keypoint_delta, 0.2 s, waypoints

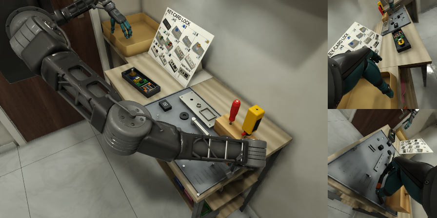R 217 717 460, 22 97 13, -52 0 86, 29, tips 14 16 124, 15 75 125, 6 45 63, -10 43 56. L -263 630 1256, 1 100 -1, -84 1 55, 96, tips 15 12 123, 21 -106 124, 4 -106 125, -13 -107 122. Base. Camera 783, 0 71 71, 100 1 0

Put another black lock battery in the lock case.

R494499509492499514508499488t501518497i501483497m500500500r500500500 L500500500 B500500500
